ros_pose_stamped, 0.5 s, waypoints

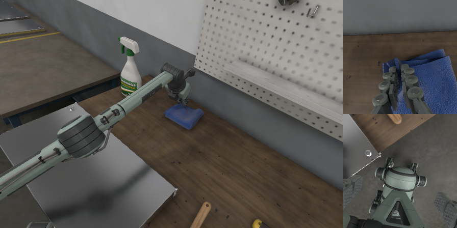R 403 57 243, 0 0 -100, 0 -100 0, 116. L 656 742 53, 31 47 -83, 83 -55 0, 6. Camera 519 39 577, 10 76 -64, 99 -4 11
right_pose: {position: {x: 0.4033, y: 0.0567, z: 0.2431}, orientation: {x: -1.000, y: 0.000, z: 0.000, w: 0.000}}
right_gripper: {position: 0.1160}
left_pose: {position: {x: 0.6557, y: 0.7420, z: 0.0526}, orientation: {x: -0.842, y: -0.452, z: -0.259, w: 0.137}}
left_gripper: {position: 0.0061}

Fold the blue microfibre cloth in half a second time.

right_pose: {position: {x: 0.4034, y: 0.0567, z: 0.2430}, orientation: {x: -1.000, y: 0.000, z: 0.000, w: 0.000}}
left_pose: {position: {x: 0.6648, y: 0.7431, z: 0.0556}, orientation: {x: -0.842, y: -0.453, z: -0.259, w: 0.138}}
left_gripper: {position: 0.0052}
